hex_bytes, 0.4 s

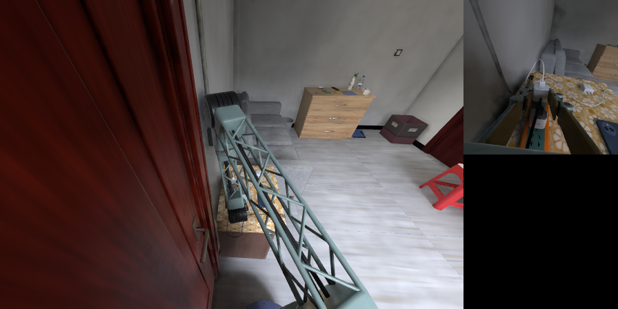R 11 821 697, -4 43 90, 100 1 4, 41. Base. Camera 1644, 0 63 77, 100 0 0

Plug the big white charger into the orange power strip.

810806801800812801D21800803803
